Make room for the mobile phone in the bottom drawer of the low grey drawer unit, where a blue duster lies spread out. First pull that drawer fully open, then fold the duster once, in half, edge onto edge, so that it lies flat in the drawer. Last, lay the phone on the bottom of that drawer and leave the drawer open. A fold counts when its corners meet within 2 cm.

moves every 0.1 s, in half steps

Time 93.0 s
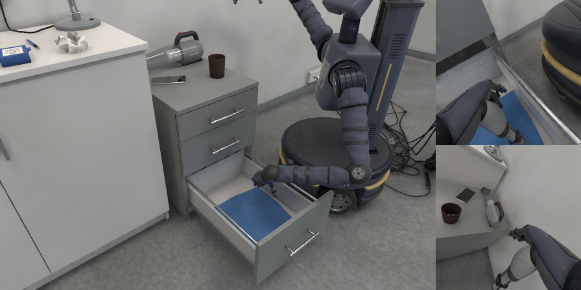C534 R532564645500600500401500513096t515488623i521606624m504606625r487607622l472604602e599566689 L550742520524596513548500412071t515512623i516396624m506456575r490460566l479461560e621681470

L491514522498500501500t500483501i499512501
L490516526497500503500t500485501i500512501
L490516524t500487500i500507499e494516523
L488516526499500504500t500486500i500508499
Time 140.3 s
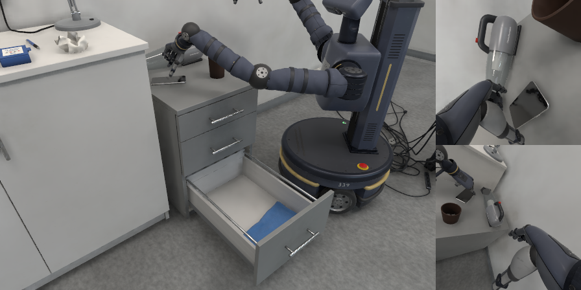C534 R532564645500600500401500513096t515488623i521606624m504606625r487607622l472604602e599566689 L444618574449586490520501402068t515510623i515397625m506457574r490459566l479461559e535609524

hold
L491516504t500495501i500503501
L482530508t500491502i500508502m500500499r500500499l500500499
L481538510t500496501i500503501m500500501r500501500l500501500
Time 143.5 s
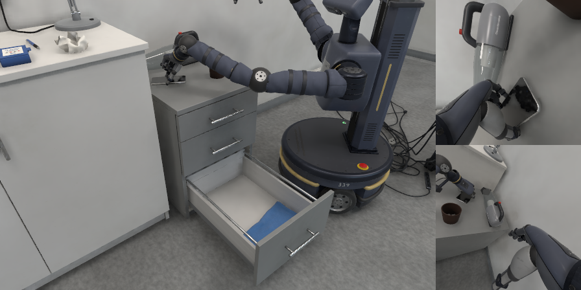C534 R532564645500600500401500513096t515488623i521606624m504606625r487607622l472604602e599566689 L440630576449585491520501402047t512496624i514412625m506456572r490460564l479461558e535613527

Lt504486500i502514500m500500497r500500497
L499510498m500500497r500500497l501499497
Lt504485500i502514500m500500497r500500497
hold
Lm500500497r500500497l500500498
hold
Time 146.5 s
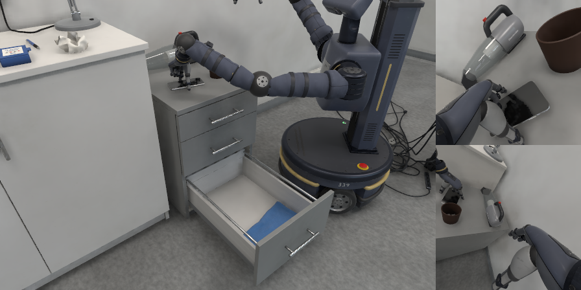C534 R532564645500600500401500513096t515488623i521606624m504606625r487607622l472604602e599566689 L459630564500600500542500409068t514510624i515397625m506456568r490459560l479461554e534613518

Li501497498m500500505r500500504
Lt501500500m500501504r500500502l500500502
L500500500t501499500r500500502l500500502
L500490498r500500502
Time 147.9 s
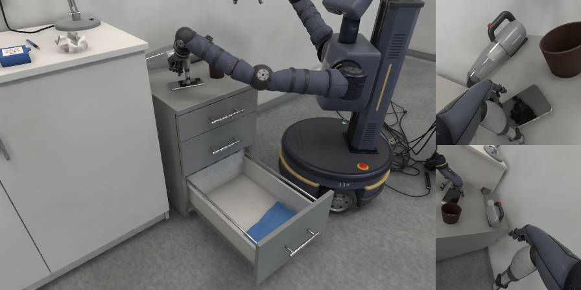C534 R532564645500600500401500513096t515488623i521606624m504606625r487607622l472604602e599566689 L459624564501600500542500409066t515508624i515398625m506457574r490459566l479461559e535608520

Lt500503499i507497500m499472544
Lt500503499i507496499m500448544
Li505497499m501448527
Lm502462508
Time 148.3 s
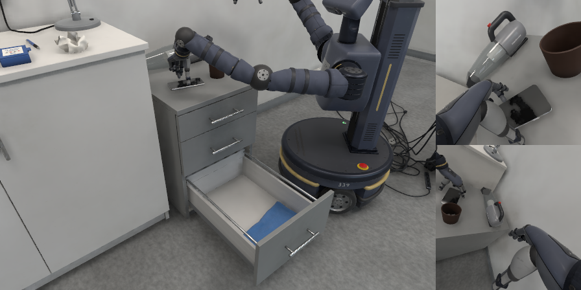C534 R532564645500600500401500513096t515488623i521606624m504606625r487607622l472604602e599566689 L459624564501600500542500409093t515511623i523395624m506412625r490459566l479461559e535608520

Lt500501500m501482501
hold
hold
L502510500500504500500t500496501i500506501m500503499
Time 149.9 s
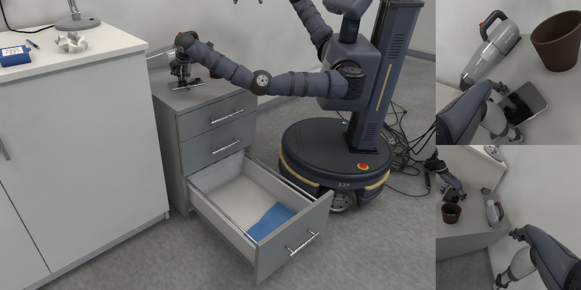C534 R532564645500600500401500513096t515488623i521606624m504606625r487607622l472604602e599566689 L460629564499600500536501407092t515507624i524400625m506400624r490459566l479461559e534613519

hold
L500514498
hold
hold
Lt500496500i500506500m500506501
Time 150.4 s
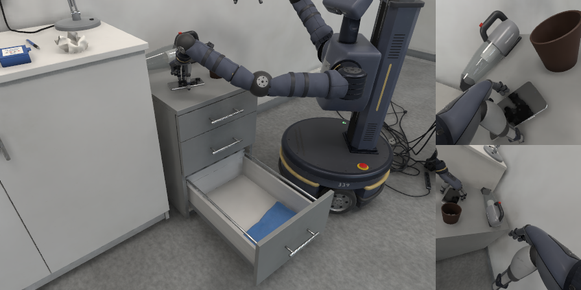C534 R532564645500600500401500513096t515488623i521606624m504606625r487607622l472604602e599566689 L460629564498600501536501407092t515507624i524400625m506400625r490459566l479461559e534613518

Lt500488500i500514501m500513501
Li500513500
L499516498t500487500i500512500m500513500
Lt500487500i500504500m500512500
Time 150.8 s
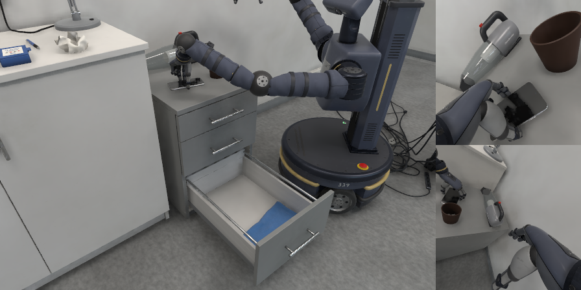C534 R532564645500600500401500513096t515488623i521606624m504606625r487607622l472604602e599566689 L460629565499600501536501407074t515500624i524413625m506408625r490459566l479461559e534613519

Lt500497500i500501500m500508500
Lt501491501i499505500m500498500
Lt501485501i499509500m501500500r500500497l501500497
Lt501479500i499511500m500503500
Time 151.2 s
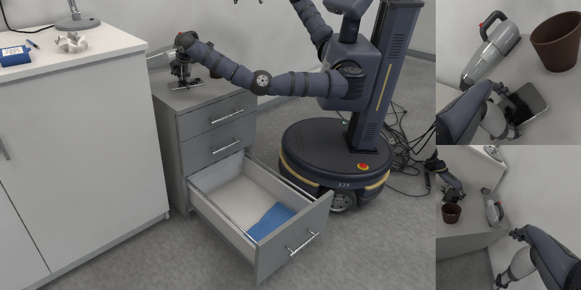C534 R532564645500600500401500513096t515488623i521606624m504606625r487607622l472604602e599566689 L460629564499600500536501407070t515497624i524413625m506411625r490459564l479461558e534613519

Lt501480500r500500497
L498516500i499513500m500506500r500500497l501500497
hold
hold
L499494498t502480499r500500497l500500498
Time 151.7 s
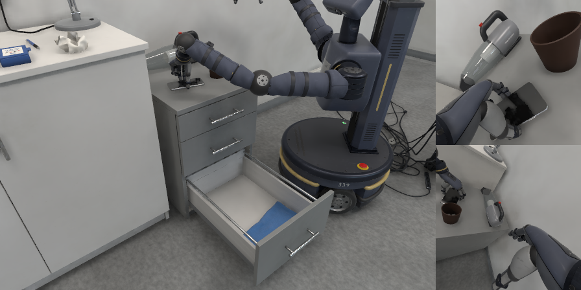C534 R532564645500600500401500513096t515488623i521606624m504606625r487607622l472604602e599566689 L460629564499600500536501407068t514496624i524413625m506412625r490460561l480461555e534613519

L499484498
L505468495
L511456490t502481499r499499498l500499499
L510456486
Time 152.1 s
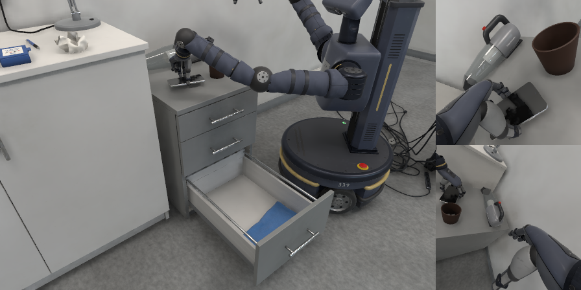C534 R532564645500600500401500513096t515488623i521606624m504606625r487607622l472604602e599566689 L461624563500600500536500407068t515495624i524413626m506412625r490460558l479461553e535608519

L509466488
L506482493r500499499l500499499
hold
hold
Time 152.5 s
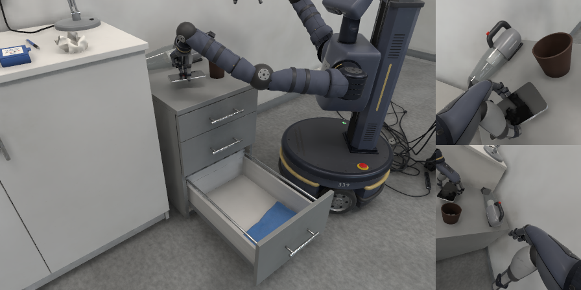C534 R532564645500600500401500513096t515488623i521606624m504606625r487607622l472604602e599566689 L462619561500600500536500407068t515495624i524413626m506412625r490458557l478459552e535606518

L517494481r500499499l500499499
L534488461
L551486440
L562484428
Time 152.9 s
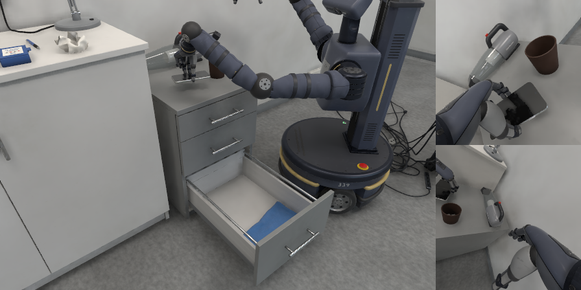C534 R532564645500600500401500513096t515488623i521606624m504606625r487607622l472604602e599566689 L468617554499600500536500407068t515495624i524413626m506412625r490458556l478458551e535614509

L568486422e517542418
L570490420e527526404
L573496419500502498500e535514395
L573500419e549506388
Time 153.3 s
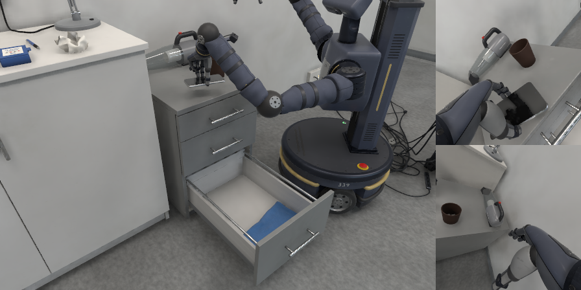C534 R532564645500600500401500513096t515488623i521606624m504606625r487607622l472604602e599566689 L483615537499600500536500407068t515495624i524413626m506412625r490458556l478458551e541621488

L570500420501504496500e559494391
L570502420e559500407
L570508420e557520425
L570520422500502498500e559530434
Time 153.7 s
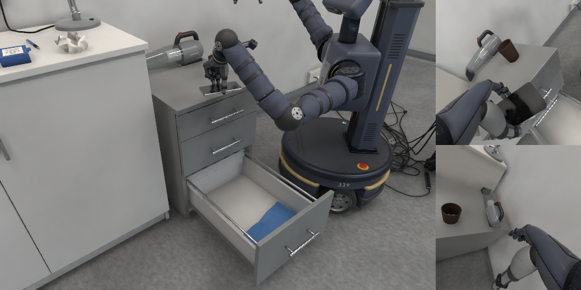C534 R532564645500600500401500513096t515488623i521606624m504606625r487607622l472604602e599566689 L499616519499600500534500406068t515495624i524413626m506412625r490458556l478458551e553622468

L567536427e567536436
L562552437499502498500e577530434
L553572451
L541588465500502498500
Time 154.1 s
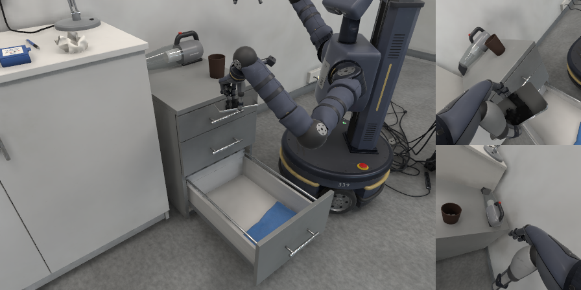C534 R532564645500600500401500513096t515488623i521606624m504606625r487607622l472604602e599566689 L511625507500600499533499406068t515495624i524413626m506412625r490458556l478458551e570629453

L529598482
L520602494500502500500
L515604499
L512602503
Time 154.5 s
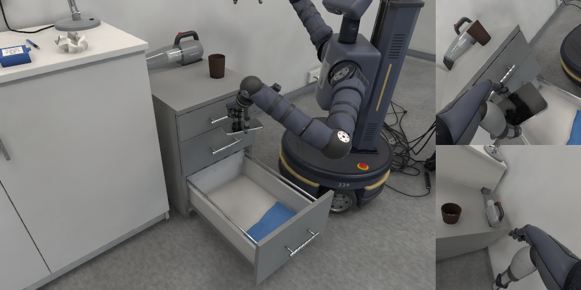C534 R532564645500600500401500513096t515488623i521606624m504606625r487607622l472604602e599566689 L517650503500600499532499405068t515495624i524413626m506412625r490458556l478458551e585633446

L511602505500502498500
L511604505
L512604503
L512604503
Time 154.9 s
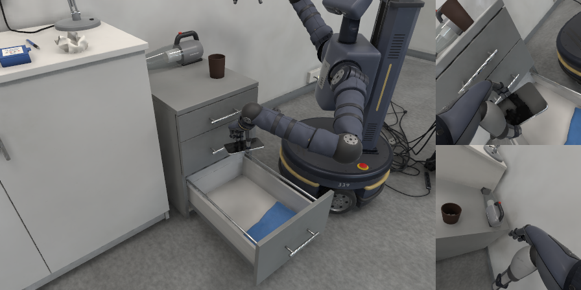C534 R532564645500600500401500513096t515488623i521606624m504606625r487607622l472604602e599566689 L519673504501600499531499405068t515495624i524413626m506412625r490458556l478458551e592635443

L511602507
L508604508500502502500
L506604508
L505602512
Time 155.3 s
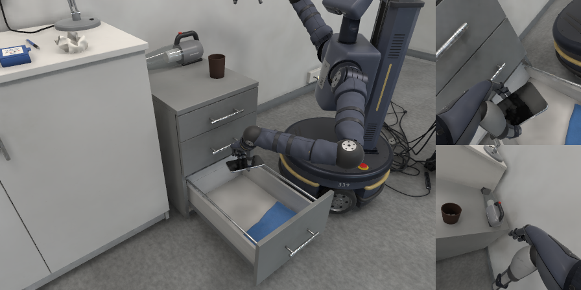C534 R532564645500600500401500513096t515488623i521606624m504606625r487607622l472604602e599566689 L521696505500600499530499405068t515495624i524413626m506412625r490458556l478458551e594642445

L505602515
L502602517
L500602518e495552528
L499600522e492552533
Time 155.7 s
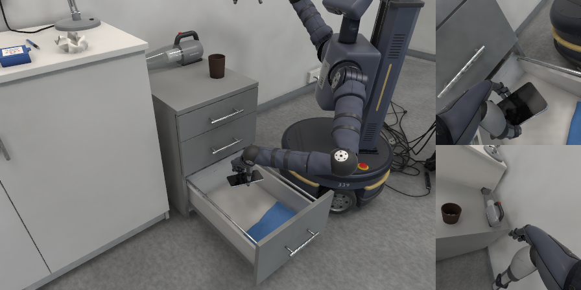C534 R532564645500600500401500513096t515488623i521606624m504606625r487607622l472604602e599566689 L522720509501600499530499405068t515495624i524413626m506412625r490458556l478458551e594654450

L497600522e493556537
L497600522e492556541
L497592520
L498578516
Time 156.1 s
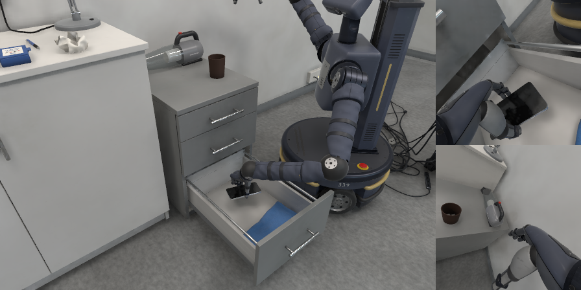C534 R532564645500600500401500513096t515488623i521606624m504606625r487607622l472604602e599566689 L521742514501600499530499405068t515495624i524413626m506412625r490458556l478458551e592666459

L500566510
L499558504
L500550500
L500542500
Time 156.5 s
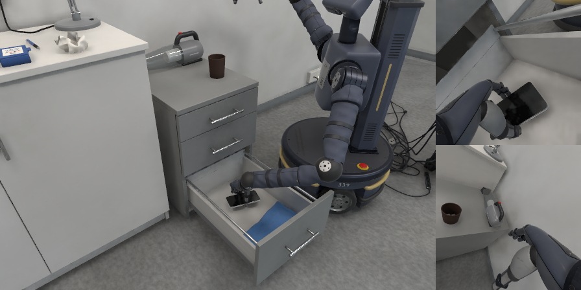C534 R532564645500600500401500513096t515488623i521606624m504606625r487607622l472604602e599566689 L521755515501600499530499405068t515495624i524413626m506412625r490458556l478458551e591673466

L500524500
hold
hold
hold
L500500500
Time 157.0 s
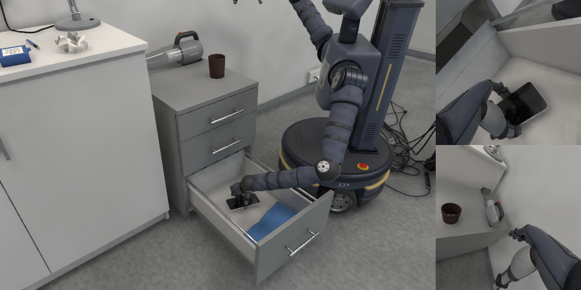C534 R532564645500600500401500513096t515488623i521606624m504606625r487607622l472604602e599566689 L521758515500600499530499405068t515495624i524413626m506412625r490458556l478458551e591674468

L500504500
L500506502502500500500
L498508501
L498510500
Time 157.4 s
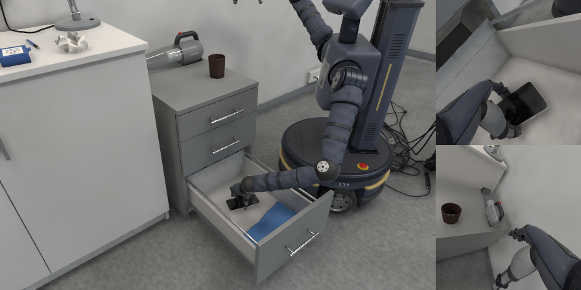C534 R532564645500600500401500513096t515488623i521606624m504606625r487607622l472604602e599566689 L521760515500600500530500405068t515495624i524413626m506412625r490458556l478458551e591675469

L498510500
L500508500
L500498500
hold
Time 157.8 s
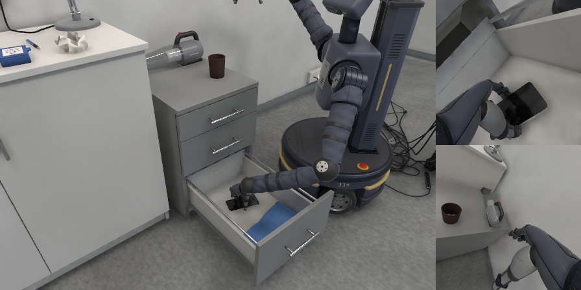C534 R532564645500600500401500513096t515488623i521606624m504606625r487607622l472604602e599566689 L521761515500600500530500405068t515496624i524413626m506412625r490458556l478458551e591676470

hold
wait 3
L502500499t500485500i500510500m499504500
Lt500494500i500504500m500502500
Lt500501500i500499500m500499500
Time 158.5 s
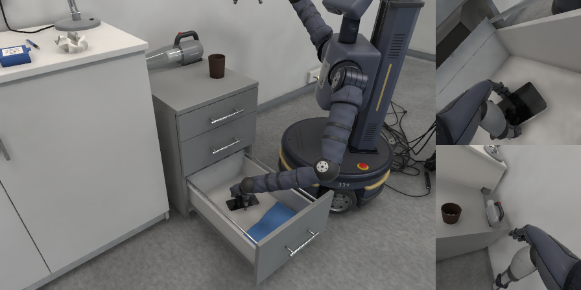C534 R532564645500600500401500513096t515488623i521606624m504606625r487607622l472604602e599566689 L521761515500600500530500405069t515496624i524412626m506412625r490458556l478458551e591676469

Lt500502500i500498500m500498500
Lt500503500i500497500m500497500
Lt500504500i500496500m500495500
Lt500509500i500490500m500488500r500502503l500501501
Lt500507500m500487500r500502506l501502505
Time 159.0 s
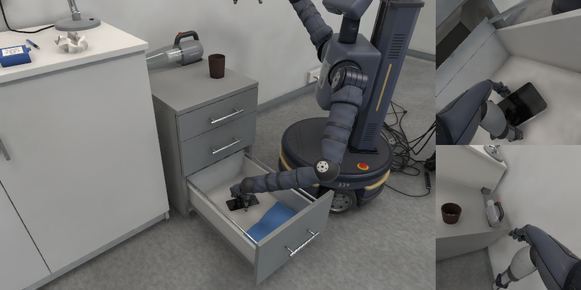C534 R532564645500600500401500513096t515488623i521606624m504606625r487607622l472604602e599566689 L521761515500600500531500405086t515505624i524404626m506403625r490459557l478459551e591676469

Lm500489500r500502506l500502504
Lm500496500r500500503l501502504
Lm500502500r500500502l500501504
Lm500504500r500500502l501500504
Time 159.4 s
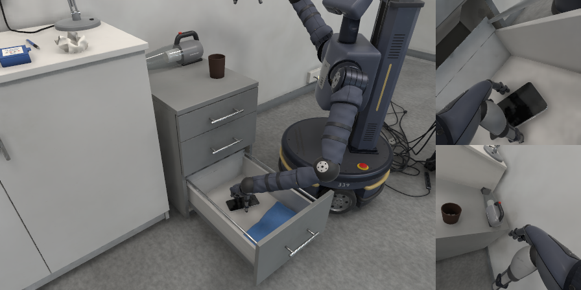C534 R532564645500600500401500513096t515488623i521606624m504606625r487607622l472604602e599566689 L521761515500600500530500405093t515507624i524401626m506397625r490460563l478461557e591676469

L500498500i499499500
L500478500r500500502
L500452500r500500502l500500501
L500424498r500500502
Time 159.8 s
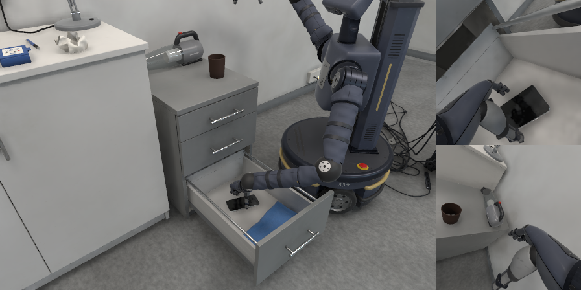C534 R532564645500600500401500513096t515488623i521606624m504606625r487607622l472604602e599566689 L521754515500600500530500405092t515507624i523399626m506400625r490460565l479461559e592673467

L503406497
L509398490
L514398485
L515398481
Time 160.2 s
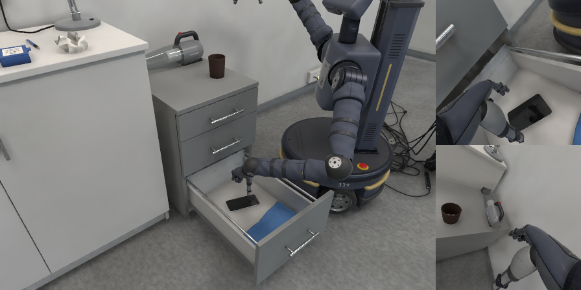C534 R532564645500600500401500513096t515488623i521606624m504606625r487607622l472604602e599566689 L522734513500600500531500405092t515507624i523399626m506400625r490460566l479461560e594662456

L515398479500500498500
L514396477
L514398477
L511398478
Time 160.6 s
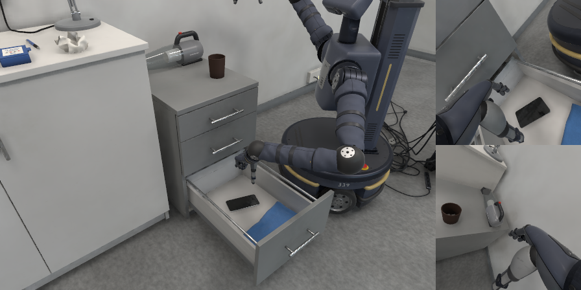C534 R532564645500600500401500513096t515488623i521606624m504606625r487607622l472604602e599566689 L526709508500600500531500405092t515507624i523399626m506400625r490460566l479461560e597648446

L509398480
L507398479
L507404479
L506422483
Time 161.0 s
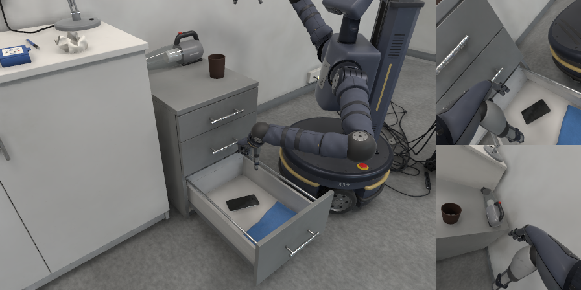C534 R532564645500600500401500513096t515488623i521606624m504606625r487607622l472604602e599566689 L527687503500600500531500405092t515507624i523399626m506400625r490460566l479461560e599631441

L505444489
L501470494
L501490496
hold
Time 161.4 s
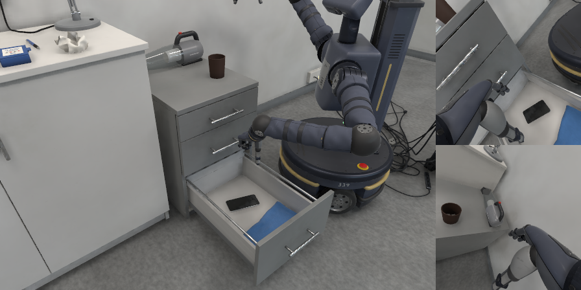C534 R532564645500600500401500513096t515488623i521606624m504606625r487607622l472604602e599566689 L528681502500600500531500405092t515507624i523399626m506400625r490460566l479461560e600625439

hold
hold
hold
hold
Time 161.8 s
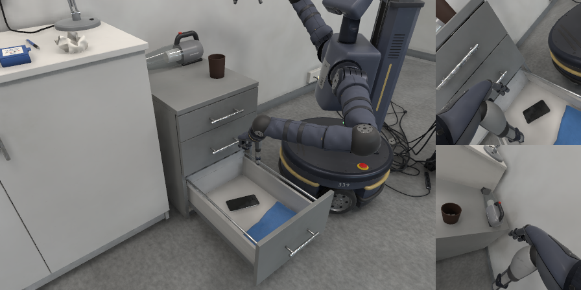C534 R532564645500600500401500513096t515488623i521606624m504606625r487607622l472604602e599566689 L528681502500600500531500405092t515507624i523399626m506400625r490460566l479461560e600625439

hold
hold
hold
hold
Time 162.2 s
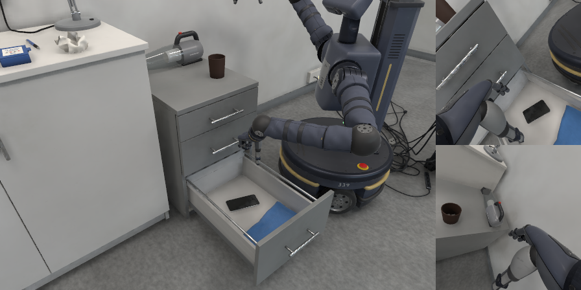C534 R532564645500600500401500513096t515488623i521606624m504606625r487607622l472604602e599566689 L528681502500600500531500405092t515507624i523399626m506400625r490460566l479461560e600625439

done
